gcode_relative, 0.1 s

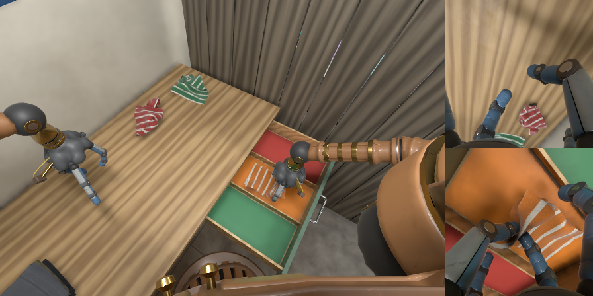R 431 -403 782, 0 0 -100, 75 66 0, 2, tips 0 -10 178, 89 0 180, 0 11 177, -84 0 179. L 581 340 1040, 4 -8 -100, -21 97 -8, 44, tips 0 32 179, 146 0 157, 0 -31 179, -146 0 157. Base. Head -15 57. Camera 103 -19 1738, 52 -14 -84, -26 -97 0

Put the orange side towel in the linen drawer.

T1 G91 G1 X-3.9 Y-3.7 Z-4.9 A0.0 B0.0 C0.0 S0.0
T2 G91 G1 X0.0 Y0.0 Z0.0 A0.0 B0.0 C0.0 S44.0
